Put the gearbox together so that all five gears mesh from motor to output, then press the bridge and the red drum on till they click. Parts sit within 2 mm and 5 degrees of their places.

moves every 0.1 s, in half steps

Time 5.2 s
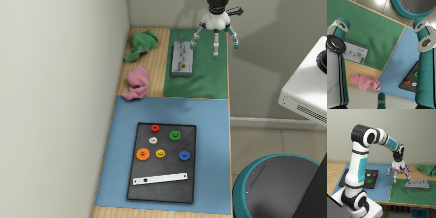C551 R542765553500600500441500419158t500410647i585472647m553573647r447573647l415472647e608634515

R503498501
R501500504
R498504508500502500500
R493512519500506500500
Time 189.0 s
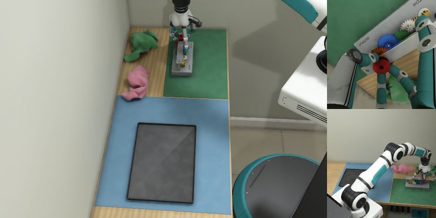C551 R510802604500600500400500506026t500478646i589471645m512517646r488516647l411471646e577684549

hold
R504500499m498496498r503493496
R503502498
hold
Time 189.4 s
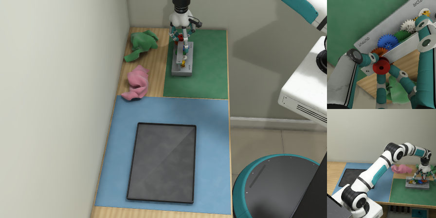C551 R510802604500600500400500506025t500478646i589471645m512517646r488515647l411471646e577684549

hold
R503500501t500508496m497496498r504495497
R503502501
Rr505495497
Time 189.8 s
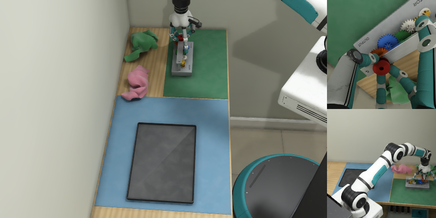C551 R510802604500600500400500506024t500479646i589471645m512516646r488515646l411471646e577684549

Rm497495498r505494497
R503502498t500509496m496494497r505493496
hold
R503498501
Rr506493496
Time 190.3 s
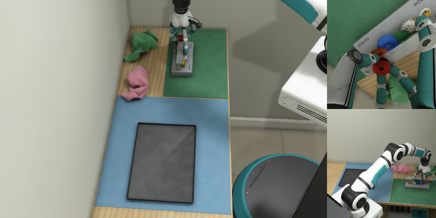C551 R510803604500600500400500506024t500480646i589471645m512516646r489515646l411471646e577685549

R502498499
hold
hold
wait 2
R504496499
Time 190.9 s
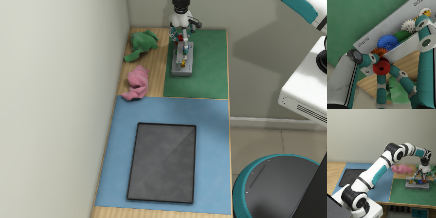C551 R510803604500600500400500506024t500480646i589471645m512516646r489515646l411471646e577685549

hold
R502494499
R502494499
hold
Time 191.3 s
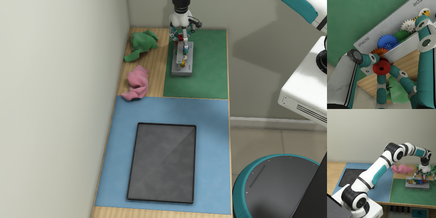C551 R510802604500600500400500506024t500480646i589471645m512516646r489516646l411471646e577684549

hold
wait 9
R502500499m495495497
hold
hold
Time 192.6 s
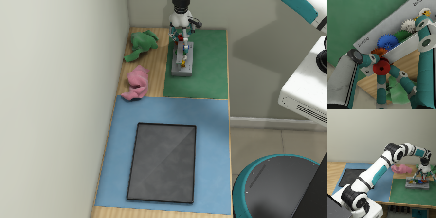C551 R510802604500600500400500506024t500480646i589471645m512517646r489515646l411471646e577684549

hold
R503500501
hold
R503500501
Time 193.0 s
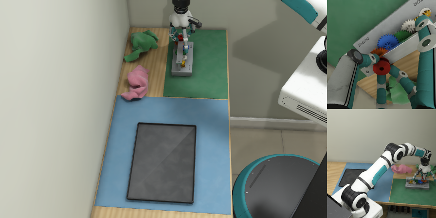C551 R510803604500600500400500506024t500480646i589471645m512517646r489515646l411471646e577685549

hold
R503500501
R503502501
hold
R503498501m495494497r505494497
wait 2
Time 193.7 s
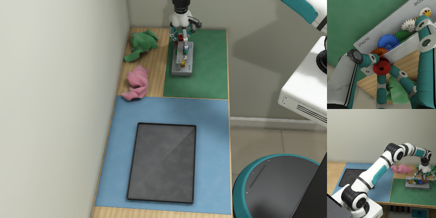C551 R510803604500600500400500506024t500480646i589471645m512516646r489515646l411471646e577685549

hold
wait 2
R503498498t500507497m496495497r504495497
Rt500502499m499498499r501498499
Rt500499500m500501500r500501500
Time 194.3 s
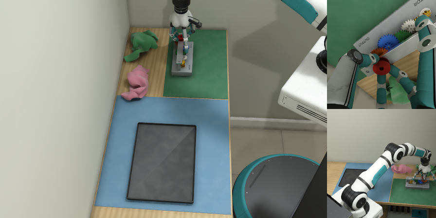C551 R510803604500600500400500506024t500479646i589471645m512517646r489516647l411471646e577684549

hold
Rt500499500m501501500r500501500
Rr500501500
Rt500497500m502502500r498502500
Rt500493500i508497496m504505500r494507500l492497496
Rt500492500i513496492m505507500r493509499l487496492
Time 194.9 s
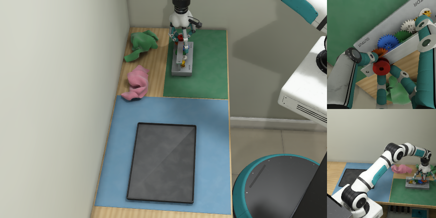C551 R510803604500600500400500506032t500475646i590471645m514519646r486519647l410471645e577684549

Ri513496492r495506500l483495489
Ri513496491r498503500l485495489
Ri512496491l489497492
Ri510497492l493498494
